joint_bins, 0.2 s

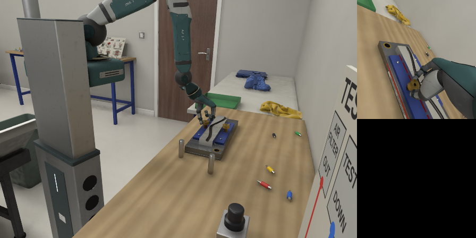R joints 47 52 123 -32 0, 392 -339 73, 0 0 -100, 68 -73 0, 13, tips 8 27 124, 20 66 125, 6 45 70. Torso joints 850. Base. Camera -550 -836 490, 77 53 -36, 58 -81 4

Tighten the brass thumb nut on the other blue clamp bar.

128 128 128 128 128 0 128 123 129 127 133 129 128 128 128 128 128 128 128
